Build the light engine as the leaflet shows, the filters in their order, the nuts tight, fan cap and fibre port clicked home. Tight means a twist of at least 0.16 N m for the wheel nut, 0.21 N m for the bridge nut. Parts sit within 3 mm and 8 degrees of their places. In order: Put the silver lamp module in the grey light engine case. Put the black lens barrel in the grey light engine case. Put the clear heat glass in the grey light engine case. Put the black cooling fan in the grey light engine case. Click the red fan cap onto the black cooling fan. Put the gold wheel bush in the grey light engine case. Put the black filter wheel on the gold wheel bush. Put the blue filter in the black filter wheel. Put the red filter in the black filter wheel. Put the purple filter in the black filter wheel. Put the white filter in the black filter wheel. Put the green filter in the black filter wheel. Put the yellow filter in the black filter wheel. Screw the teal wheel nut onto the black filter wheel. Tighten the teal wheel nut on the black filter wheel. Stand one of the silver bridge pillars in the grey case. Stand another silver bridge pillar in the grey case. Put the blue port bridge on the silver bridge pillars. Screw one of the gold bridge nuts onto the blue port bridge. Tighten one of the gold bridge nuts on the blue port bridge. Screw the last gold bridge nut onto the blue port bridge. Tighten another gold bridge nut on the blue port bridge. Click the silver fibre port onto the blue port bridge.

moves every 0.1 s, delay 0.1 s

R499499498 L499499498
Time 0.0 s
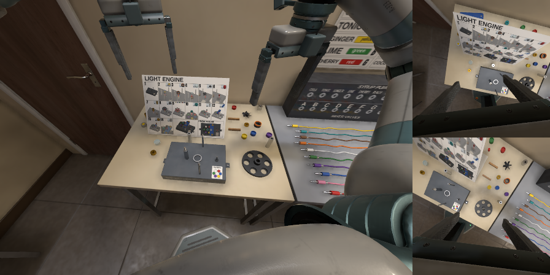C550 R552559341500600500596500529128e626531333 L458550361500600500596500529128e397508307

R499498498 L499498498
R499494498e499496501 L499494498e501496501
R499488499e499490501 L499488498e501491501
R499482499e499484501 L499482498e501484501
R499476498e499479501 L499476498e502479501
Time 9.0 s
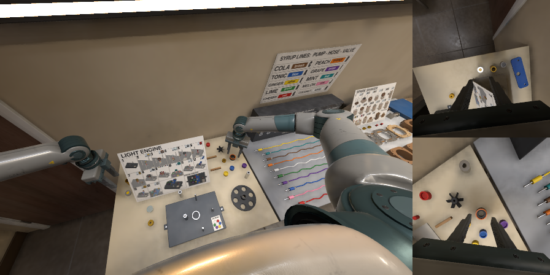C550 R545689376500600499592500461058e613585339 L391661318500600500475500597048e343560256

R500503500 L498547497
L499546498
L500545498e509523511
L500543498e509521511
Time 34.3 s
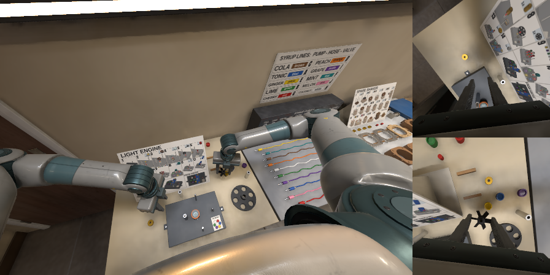C550 R525680340500600500600500491057e606586342 L453666295503600499511500599038e366577288

R479492430499499500500 L425511515e455476443
R476492433500499500500 L424511514500502498500e462477445
R474494434 L425510514500502499500e469480450
R473495437500499500500 L426510514500503499500e474482454
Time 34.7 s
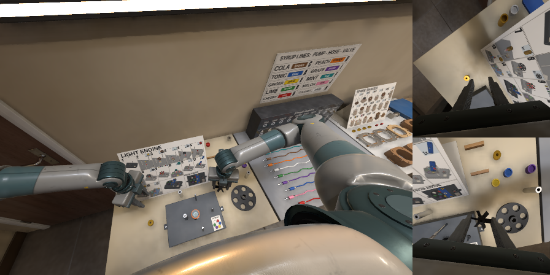C550 R519678315500600500600500492057e597594342 L426670300506600499514501599042e351570270

R476497445 L427510513500503499500e480485460
R481499456 L428510515500503498500e484487465
R488506472499499500500 L430511516e489492473
R495512484 L433511520501503498500e493494482
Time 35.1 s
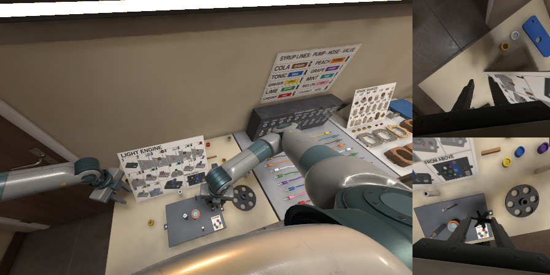C550 R511676297501600500600499493057e583605342 L402674305508600498517501598042e344564256

R499512493 L443511527
R501507497500500501500 L457511536501503499503
L482510546500503499500
L503509553500503499500
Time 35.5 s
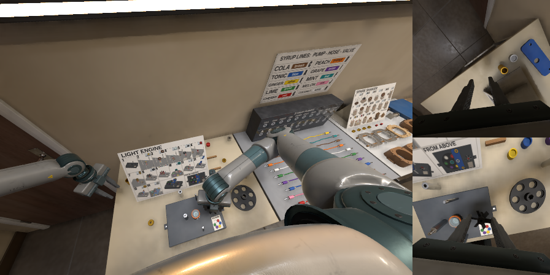C549 R510680294501600499600499493057e580609340 L383678313510599498520500598045e342563252

L517510550500503499500
L520512541
L516516526
L510518513
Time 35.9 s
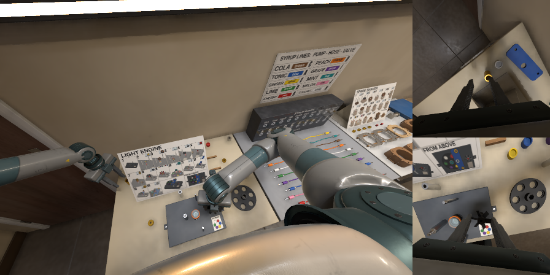C550 R510680293500600500600500493057e580609340 L385682328512599497523500597045e348567265

L505514504501500500500
hold
hold
hold
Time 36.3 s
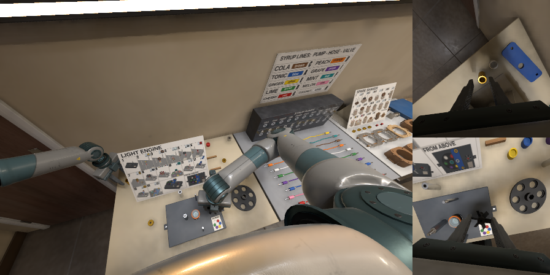C550 R510680293500600500600500493057e580609340 L387686332512599497524500597045e351571269

hold
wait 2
R502500500
L502499499
hold
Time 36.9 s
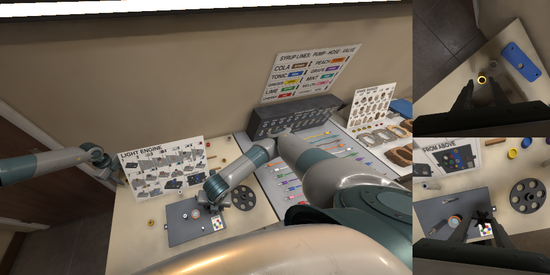C550 R510680293500600500600500493057e580609340 L387687332512599498524499597045e351571269

hold
hold
hold
R500502500
R500505500
